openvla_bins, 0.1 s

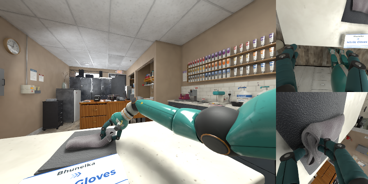R -170 214 455, -73 68 8, -68 -72 -16, 10, tips 0 -33 145, 12 -5 144, -12 -6 144. L -425 -77 121, 0 100 0, 94 0 34, 126, tips 0 75 145, 12 -74 147, -12 -74 147. Head -20 0. Camera 1106, 0 -100 0

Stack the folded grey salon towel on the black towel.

128 127 128 128 128 128 0 128 128 128 128 128 128 128 128 128 128 128 128 128 128 128 255 128 128 128 128 128 128 128 128 128 128 128
